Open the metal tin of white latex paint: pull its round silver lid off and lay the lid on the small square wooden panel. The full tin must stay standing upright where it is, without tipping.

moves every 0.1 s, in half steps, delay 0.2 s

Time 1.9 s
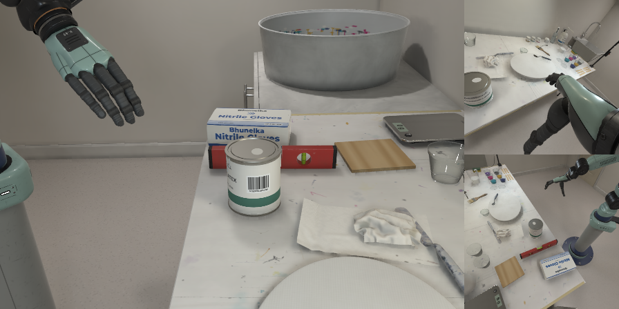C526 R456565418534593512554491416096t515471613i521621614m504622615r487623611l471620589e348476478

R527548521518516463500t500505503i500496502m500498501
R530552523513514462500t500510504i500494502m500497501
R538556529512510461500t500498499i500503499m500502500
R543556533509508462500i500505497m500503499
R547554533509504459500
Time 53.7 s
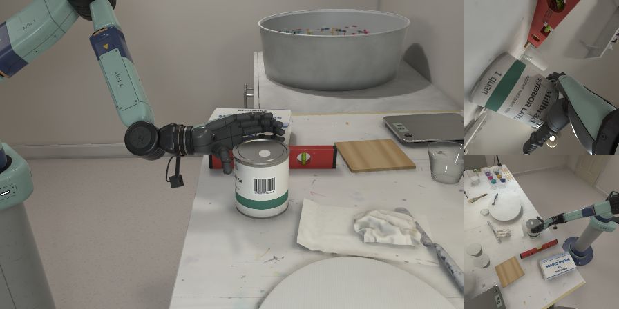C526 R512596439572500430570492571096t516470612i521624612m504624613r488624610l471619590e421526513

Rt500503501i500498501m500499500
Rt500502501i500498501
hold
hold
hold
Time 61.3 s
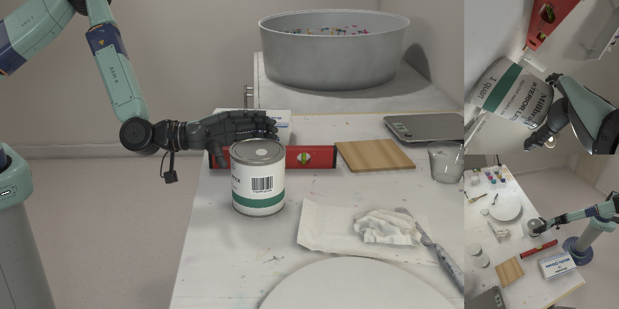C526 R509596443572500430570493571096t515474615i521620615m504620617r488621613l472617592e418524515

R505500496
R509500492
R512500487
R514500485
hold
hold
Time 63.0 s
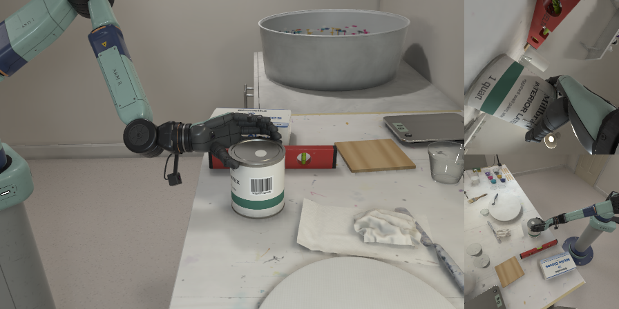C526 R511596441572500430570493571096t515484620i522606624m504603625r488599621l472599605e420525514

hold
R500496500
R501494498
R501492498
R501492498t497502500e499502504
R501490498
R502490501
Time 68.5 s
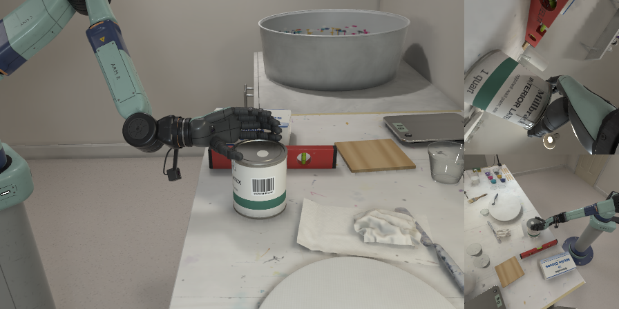C526 R512592441572499431569494572094t512494625i520604624m504602625r488600621l472600605e418523514

Rt503497500i501501500m500504499r500503499l500503498
Rt502487496i501511496m500513496r500514496l500509495
Rt501479492i501515493m500516494r500519494l499517489
Rt500480491i502512493m500513494r500516495l499515490
Rt500486492i502512493
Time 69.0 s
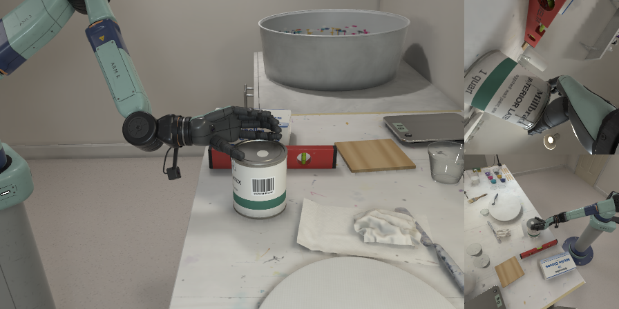C526 R511592441572500430569494572096t513484621i519611622m504613621r488613617l472608600e418523514

Rt502495497i503509493
Rt502500500i503510491m500501500
Ri502506493l500502498
R500504500i500498500
R503508500499500502500i499494504
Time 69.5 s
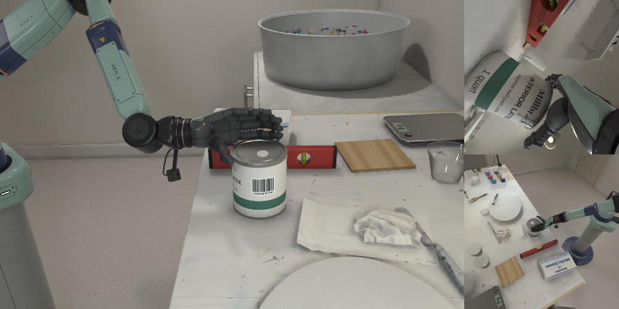C526 R511593440572500430570495572096t515476617i522623612m504617619r488618616l472613596e418523514

R502510497i499494505l499502498
R504512495
hold
hold
hold
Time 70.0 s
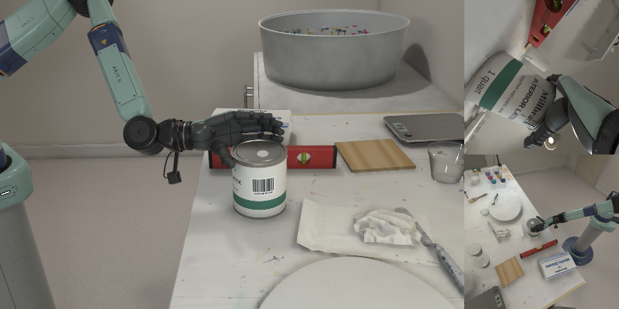C526 R512595440572500430570496572096t515476617i521617617m504617619r488618616l473612597e419525514

Rt500504502i500494504m500494504r500493504l499492506
Rt500512506i500488507m500488506r500486506l500484510
Ri500487507m500488506
Rt500509504i499498500m500488503r500488503
Rt500495497m500489501r500488501l500490504
Rm500487500r500487500l500490503
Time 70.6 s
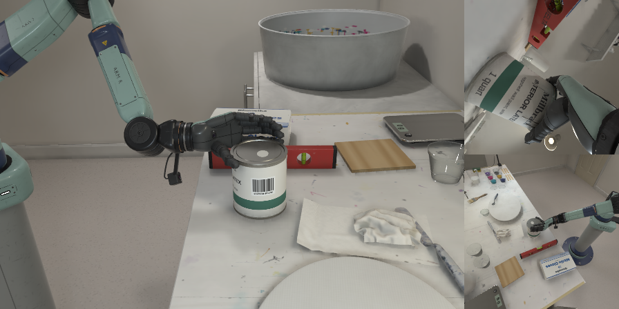C526 R512595440572500430570496572096t515482621i523612622m504605625r488604621l472596606e419525514

Rm500488500r500488500l500496502
Ri499500499m500488500r500490500l500497500
Rt500510503i499491503m500501500r500504500l500509497
Rt500519506i499487504m500502500
Rt500525506i499484505m500501500
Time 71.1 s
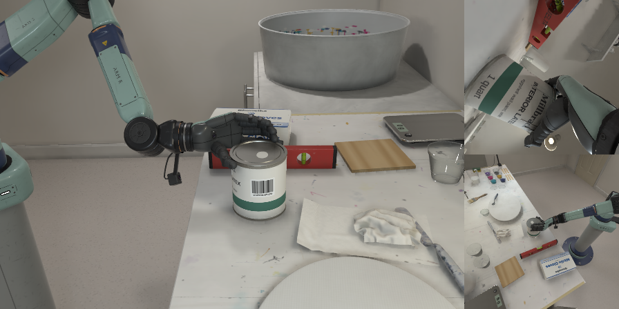C526 R512595440572500430570496572096t515479618i522609623m504588625r488588622l473589609e419525514

hold
Rt496519503i498486504
Ri498486504
Rt495514502
hold
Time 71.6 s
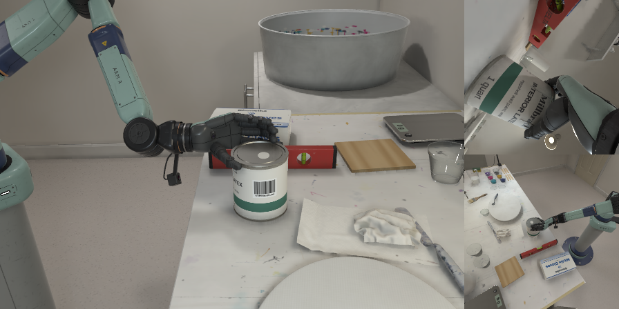C526 R512595439572500430570496571095t518488623i523608623m504589625r488595622l473597606e420525514

R500492503
R497480508t494514501i499484504
R493470510
R492472507t492513501
hold
R500486497t490509500i495482505
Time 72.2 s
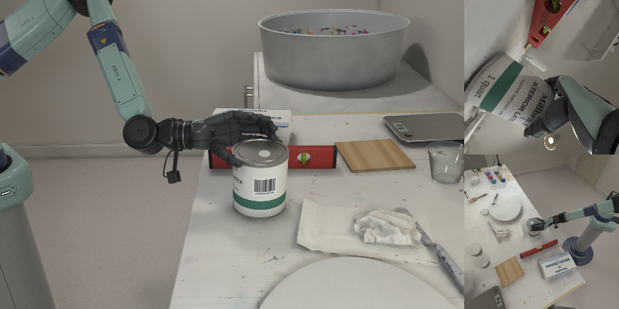C526 R511593441572500430570496572093t520491623i526609623m504589625r488595622l473597606e417522515

R501488498
hold
Ri495481505
hold
hold
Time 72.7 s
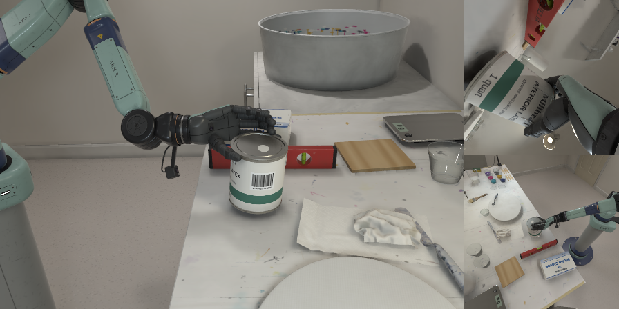C526 R511591441572500430570496572093t520491623i526609623m504589625r488595622l473597606e417521515

hold
Rt490508500i495480505
hold
R499496502t489506500i495481505m500501500
R498496503t490506500i495482505
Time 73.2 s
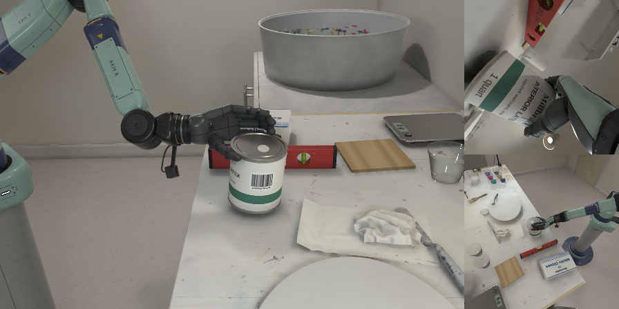C526 R511591441572500430570496572093t520491623i526609623m504589625r488595622l473597606e417521515

R497494508t490506500i495483505
R496494509t490506500
R494494508m500501500
R494498508
R495498506t491508501
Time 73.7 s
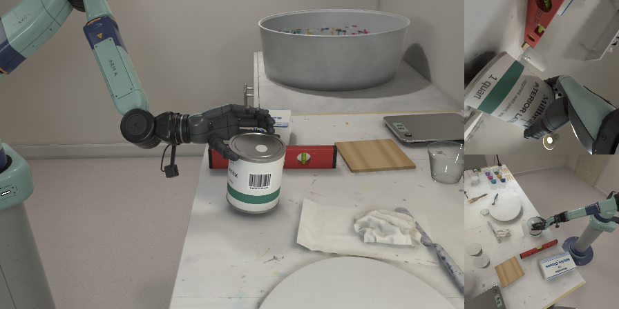C526 R510591442572500430570496572096t519487622i526606624m504590625r488595622l473597606e416521515

R495498506i496486504
R495498506
hold
hold
hold
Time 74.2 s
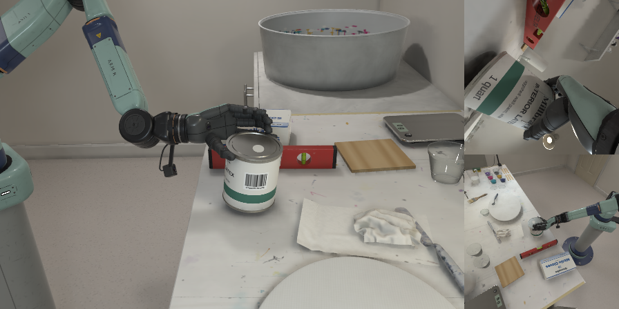C526 R509592444572500430570495572096t519486622i526606624m504590625r488595622l473597606e416521516

hold
hold
R501496498499500502500
R502496497t491507500i495488503m500501500
Rt492506500i495489503
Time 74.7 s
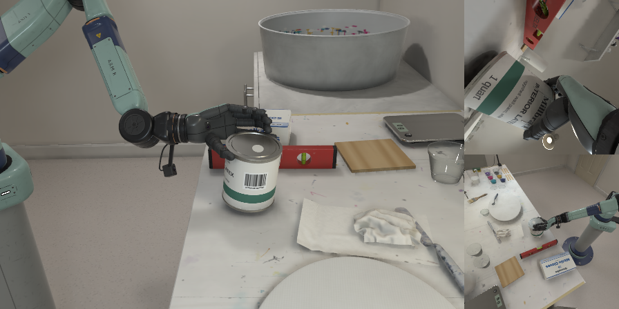C526 R509592444572500430570496572096t519486622i526606624m504591625r488595622l473597606e416521516

Ri495489503
Rt491507501i496490503m500501500
Ri496491502
Rt490507501
Ri496492502
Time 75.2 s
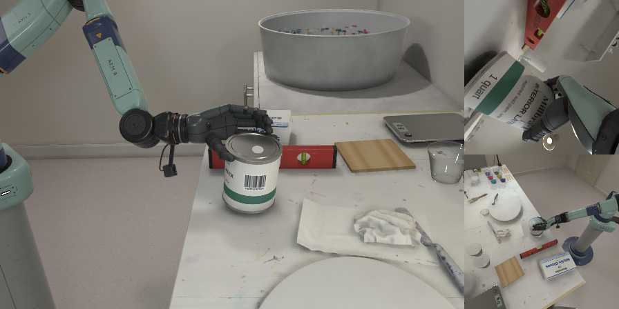C526 R509592443572500430570496572096t521484621i525604625m504592625r488595622l473597606e416521516

hold
hold
hold
hold
R500496500t489507501i497493502m500501500
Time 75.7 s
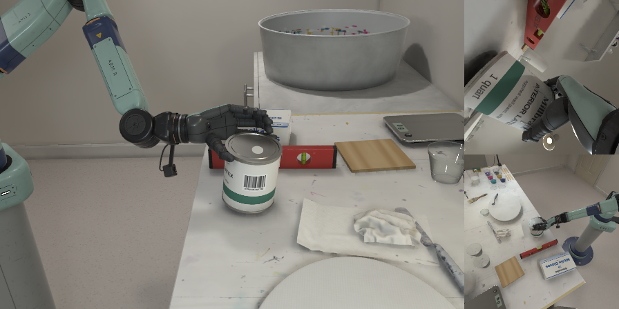C526 R509592443572500430570496572096t521483621i525605625m504592625r488595622l473597606e416521516

Rt489506501i497494502
hold
Rt490505500i497495501m500501500
hold
hold
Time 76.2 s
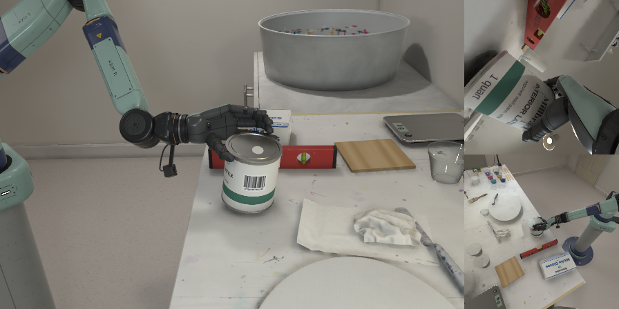C526 R509592443572500430570496572096t520484621i526604625m504593625r488595622l473597606e416521516

Rt491505501i496496501
R500496500t490507501i496496501
R499500502t488512503i496493502m500498500
R498502503t488513503
R494506505
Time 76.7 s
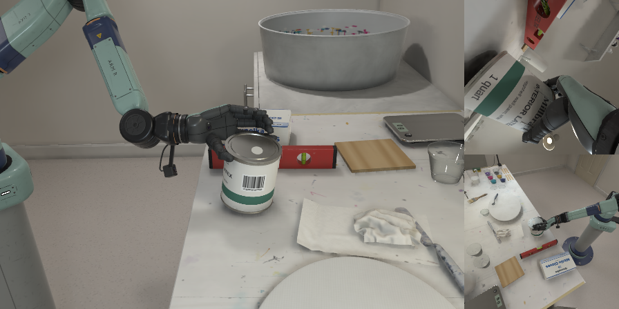C526 R510592443572500430570496572096t520482620i526604625m504593625r488595622l473597606e416521516

R494506505
R494508505
R496508505
R498506503t493508500i497489503
Rt495508500
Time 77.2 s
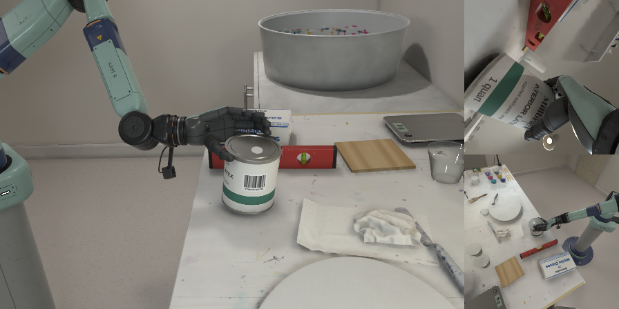C526 R508594444572500430570496572096t516486622i525607624m504591625r488595622l473597606e416522517

R500502500
hold
hold
hold
R500506500
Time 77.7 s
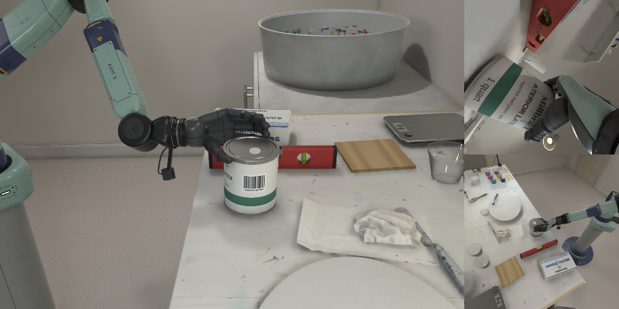C526 R508595445572500430570496572096t517485621i524606624m504591625r488595622l473597606e417522517

R500510500
R500510500
R501500498
R501456498
R501422498
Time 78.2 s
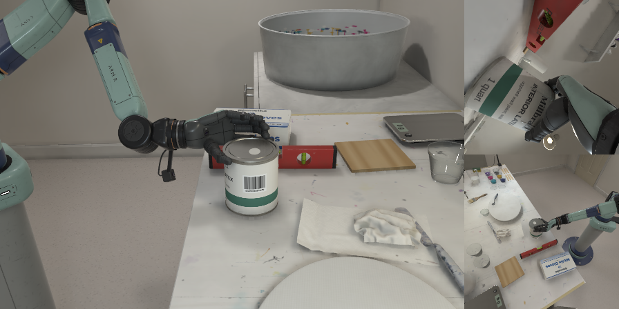C526 R508596445572500430570495572096t516485621i522606624m504591625r488595622l473597606e417523517

R497450500t491509501i498489503e478472506
R496514502t496512503i495492502e507518510
R496546502e524538508
Re516524502
hold
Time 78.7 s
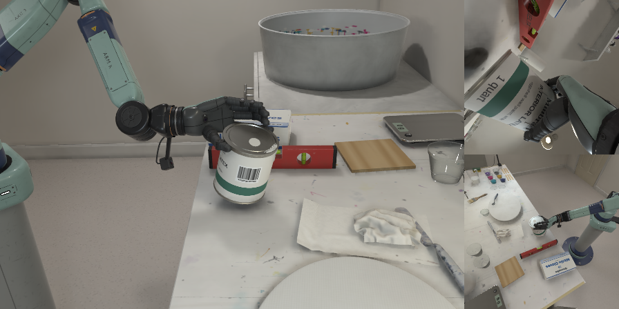C526 R508592445572500430570496572096t520485621i526605624m504591625r488595622l473597606e415521518

hold
Rt493511501i497491503
R500498500
R503504500
R506512499t492507501i498489503
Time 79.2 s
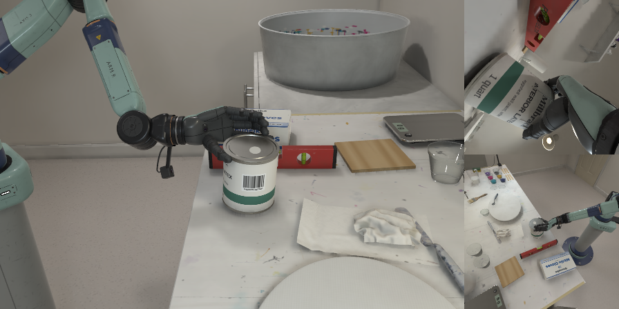C526 R508594445572500430570497572096t521487622i524607624m504591625r488595622l473597606e416522518

R508518499
R508520496
R505518496
hold
Rt499509501i502490503
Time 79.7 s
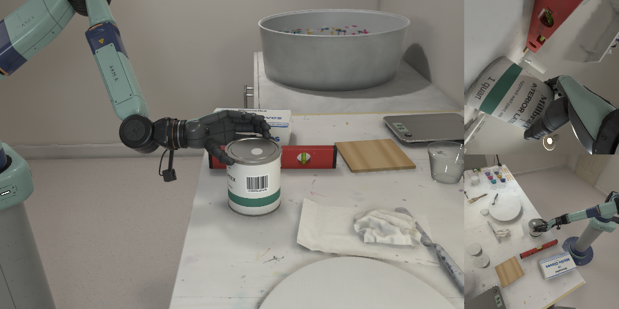C526 R509596445572499430570496572096t516487622i521607624m504591625r488595622l473597606e418525518

R501494498
R500420500
R499358502
R497416498t495510502i496491503
R497534498
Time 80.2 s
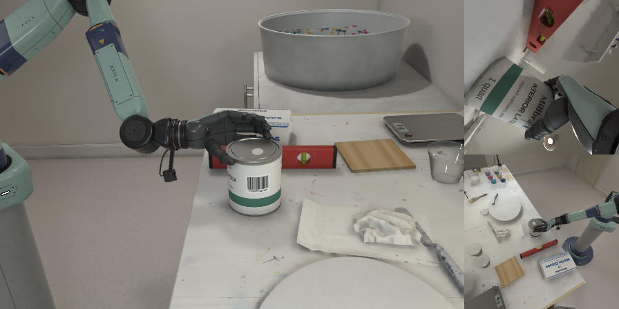C526 R509591445572501430570496572096t524487622i527606624m504591625r488595622l473597606e412517517

R498592496
R500556497
hold
hold
Rt495509501
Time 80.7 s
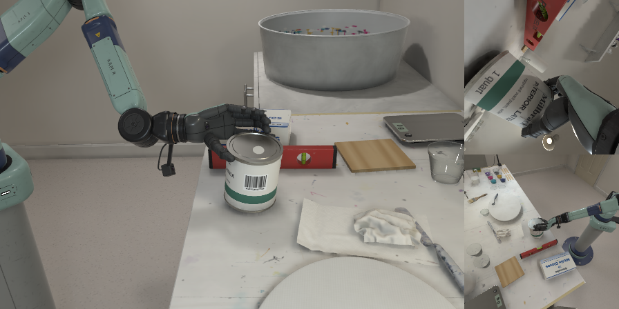C526 R508593444572500430570496572095t523488623i524606624m504591625r488595622l473597606e416521517

Rt495513502i497488503m500499500
Rt496527503i497481505m500495500
Rt497536502i497475505m500492500
hold
Rt498547502i497466501m500487498r500490500l500491503
Ri496464502m500489498l500490503
hold
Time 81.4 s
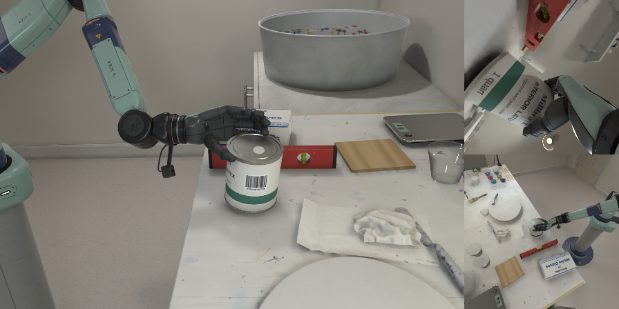C526 R508593444572500430570497572088t522492624i525607624m504582625r488594622l473595607e416521517

Rt498542501i495461502
hold
hold
Rt498542501i495464503
Rt497536502i495466503m500501500
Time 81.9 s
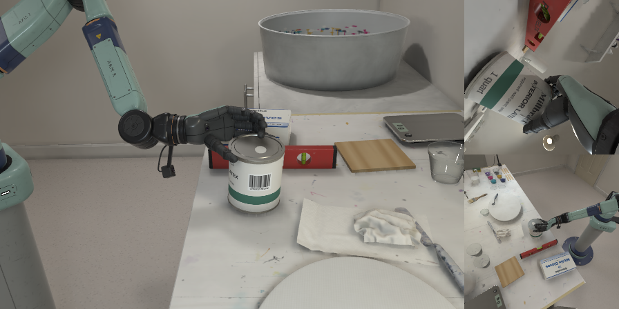C526 R508593444572500430570497572082t523493625i525607622m504574623r488586622l473587609e416521517

R498500499t497532503i495468504m500502501
R498504499t497529503i495469504m500503501
R498508499t497527503i496471504
R500508500t497526503m500502500
R500508500t498524503i497472504
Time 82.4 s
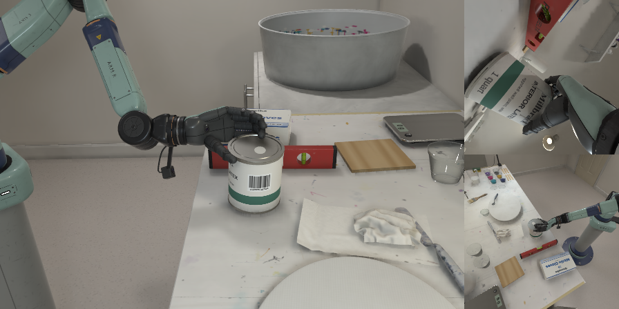C526 R508594444572500430570497572084t523492625i523607623m504576624r488586622l473587609e416522517

R499506502499500502500m500501500
R497504500494500505500t499523503
R498504499491500508500
R498504499490500510500t499522504
R500504500490500513500m500501500
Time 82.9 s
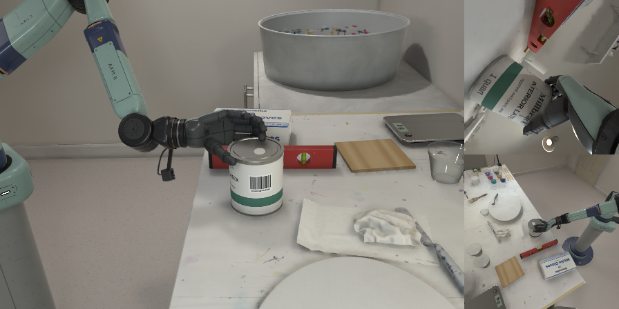C526 R508595444572499430570500572085t523492624i521607623m504578624r488586622l473587609e417523517

R499504502490500513500t497522503
R499504502492500511500
Rt493522504i503473504
R499506502495500506500
Rt491522504i504473504
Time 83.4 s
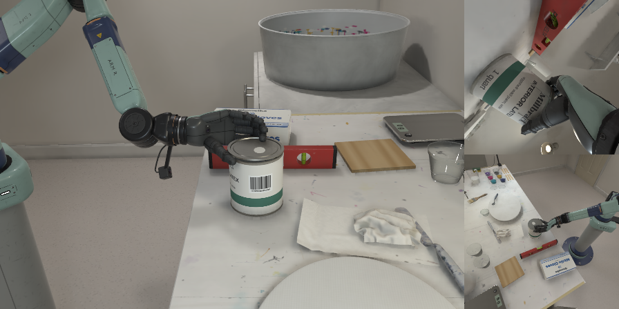C526 R508595444572500430569508572085t526491624i518606623m504578624r488586622l473587609e415522518

Rt490522504
R498506499
Rt490522504i505473504e503510510
hold
Rt489521504
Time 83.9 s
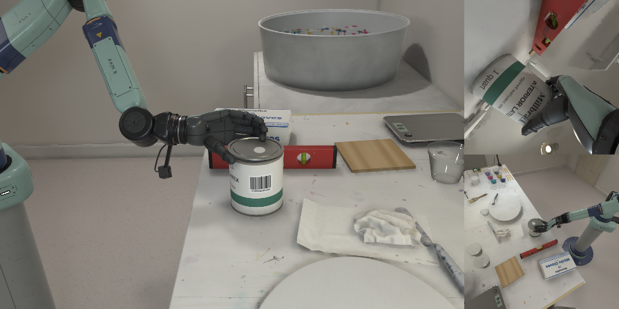C526 R508595445572500430570507571086t524491624i519605623m504577624r488586622l473587609e415522519

hold
Rt492526504i501477504
hold
hold
hold
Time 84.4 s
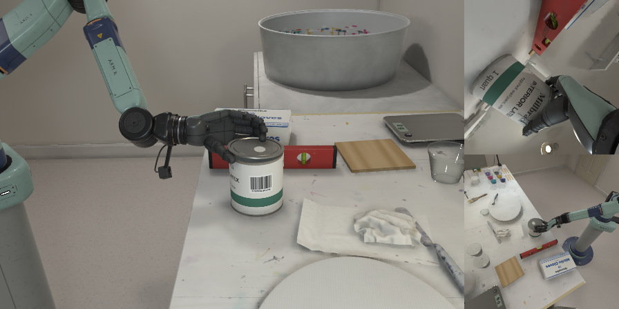C526 R508595444572500430570507571086t523492624i519606623m504578624r488586622l473587609e415523520

hold
hold
hold
hold
hold
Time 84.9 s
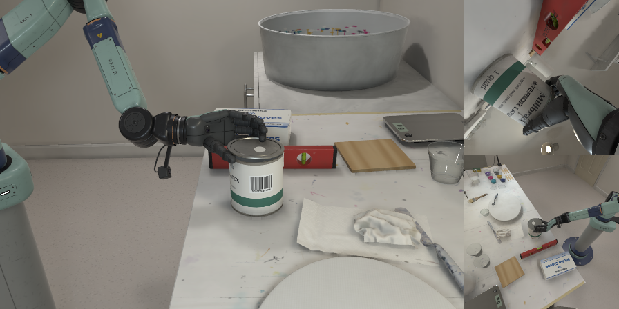C526 R508595444572500430570508571085t523492624i519606623m503578624r488586622l473587609e415523520

hold
hold
hold
hold
hold
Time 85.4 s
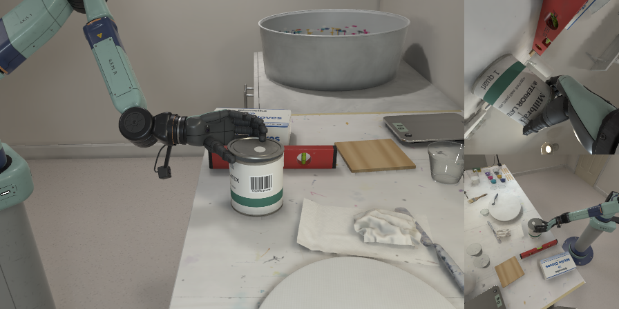C526 R508595444572500430570508571085t523492624i519606623m503578624r488586622l473587609e415523520

hold
hold
hold
hold
Rt492524503i503476504
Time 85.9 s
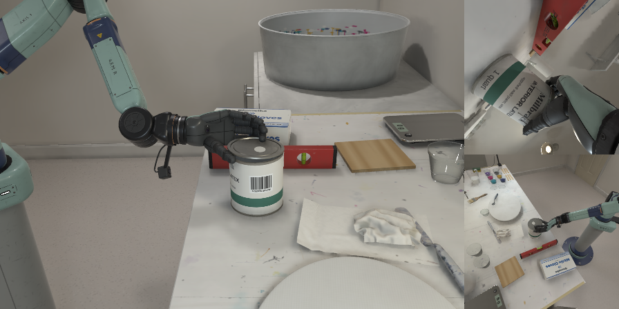C526 R508595444572500430570508571085t523492624i519606623m503578624r488586622l473587609e415523520

hold
hold
hold
hold
hold
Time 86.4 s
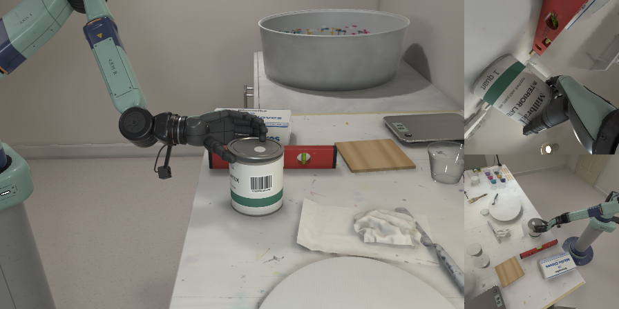C526 R508595444572500430570508571085t522492624i519606623m503578624r488586622l473587609e415523520

hold
hold
hold
hold
hold
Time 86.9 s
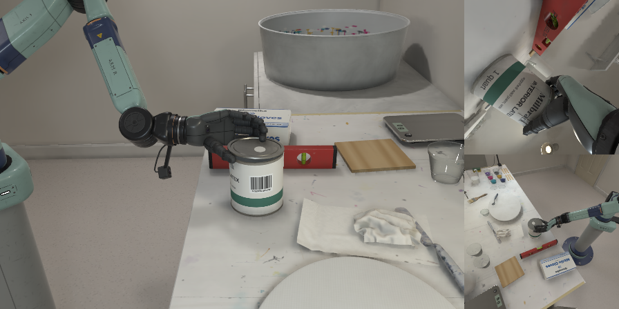C526 R508595444572500430570508571085t522492624i519606623m503578624r488586622l473587609e415523520

hold
hold
hold
hold
hold
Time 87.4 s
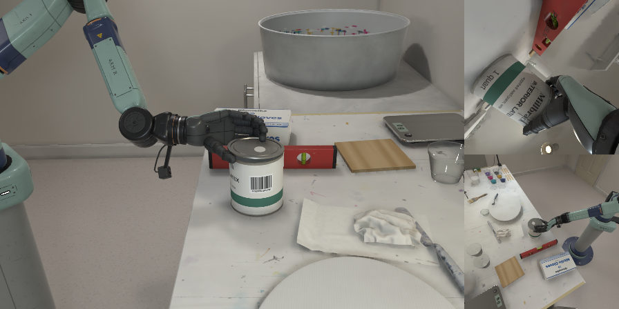C526 R508595444572500430570508571085t522492624i519606623m503578624r488585622l473587609e415523520

hold
hold
hold
hold
hold
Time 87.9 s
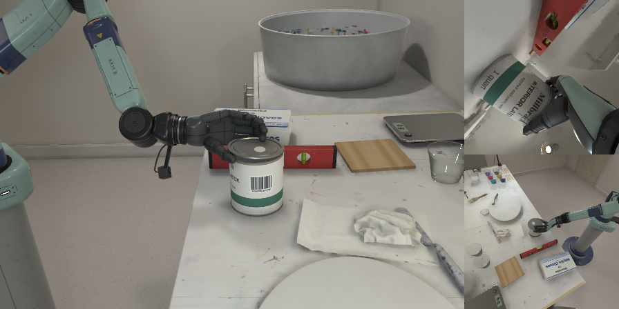C526 R508595444572500430570508571085t522492624i519606623m503578624r488586622l473587609e415523520

hold
hold
hold
hold
R500504500502500497500t492521503i504477504m500501501
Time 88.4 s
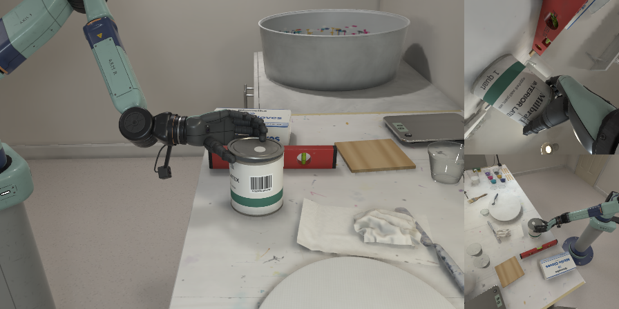C526 R508595444572500430570508571085t522492624i519606623m503578624r488586622l473587609e415523520

R499504502509500492500t491515503i504479504m500503501
R500502500514500485500t492512503i503481504
R500502500514500485500t495510502i502483503m501503500
R500502500510500490500t499505501i499487502m501503500
R500504500t502504501i498490502m500502500
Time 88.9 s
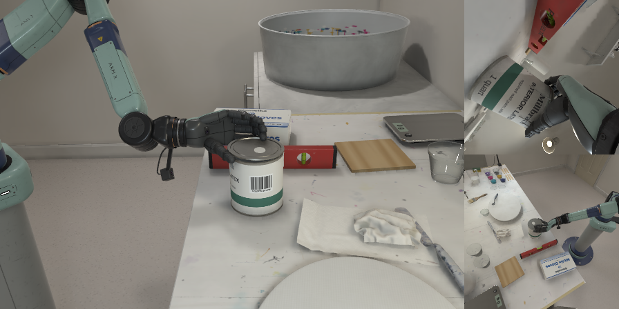C526 R508595445572500430570496572089t515490623i523605623m504581625r488585622l473587609e417524518

Rt502501500i498498501m499500500
Rt502500500i499503499r500501500l500501500
R500502497t501498499i500505498m500502500r500504500
Rt501495499i500506497m500504500r500506500l501502500
Rt500488494i499519487m500527498r500524497l500520491
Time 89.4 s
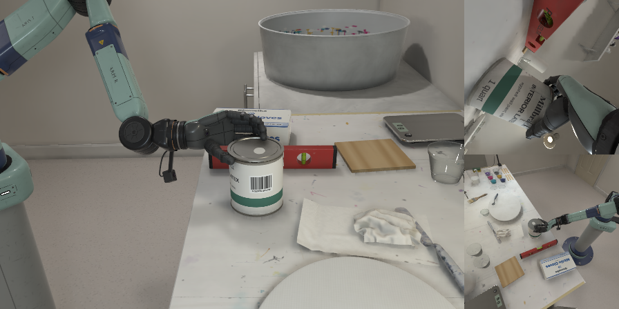C526 R508596444572500430570494572093t515488623i523608622m503583625r488588622l473588609e417524517

Rt500482489i499516489m500539489r500533490l499530482
Rt500486491i499516488
Ri499507495
Rt499497498i499501500m501506496r500507495l499505495
Ri499496504l499504496
